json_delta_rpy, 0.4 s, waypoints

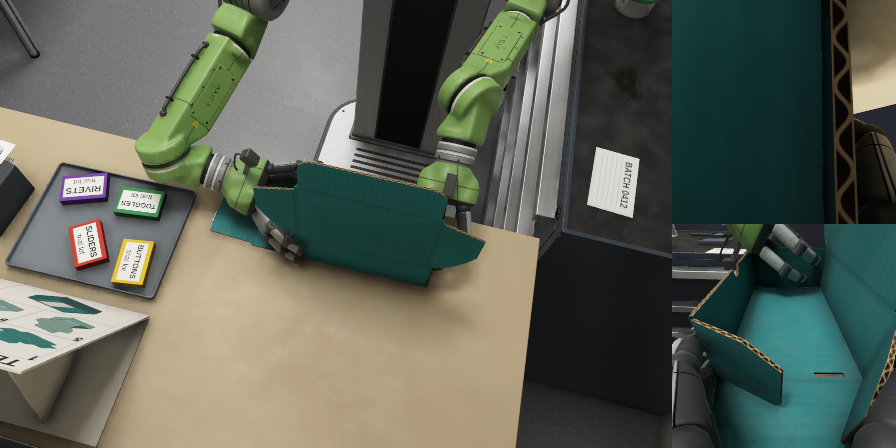R 530 -73 27, -2 97 -26, 100 3 4, 126, tips 18 -70 148, 18 87 138, -18 85 140, -18 -70 147. L 572 127 42, 83 1 -56, -1 100 0, 6, tips 18 15 144, 18 -7 142, -18 -7 142, -18 15 144. Base. Camera 965 71 841, -45 -11 -88, -27 96 2

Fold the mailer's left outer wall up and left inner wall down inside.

{"right": {"position": {"x": 1.8, "y": 1.1, "z": -0.3}, "rotation": {"roll": -0.1, "pitch": 0.0, "yaw": 0.5}, "grip": 0.99, "thumb": {"thumb_x": -0.2, "thumb_y": 2.9, "thumb_z": 0.5}, "index": {"index_x": 0.0, "index_y": -5.0, "index_z": 3.1}, "middle": {"middle_x": 0.0, "middle_y": -7.6, "middle_z": 3.8}, "ring": {"ring_x": 1.0, "ring_y": 13.2, "ring_z": 3.4}}, "left": {"position": {"x": -1.4, "y": 2.0, "z": -17.8}, "rotation": {"roll": 0.2, "pitch": -5.9, "yaw": 0.7}, "grip": 0.00, "thumb": {"thumb_x": 0.0, "thumb_y": -6.9, "thumb_z": -1.9}, "index": {"index_x": 0.0, "index_y": 6.0, "index_z": -2.0}, "middle": {"middle_x": 0.0, "middle_y": 6.2, "middle_z": -2.2}, "ring": {"ring_x": 0.0, "ring_y": -12.6, "ring_z": -4.6}}, "base": {"forward": 0.0, "left": -0.1, "turn_left": 0.0}}
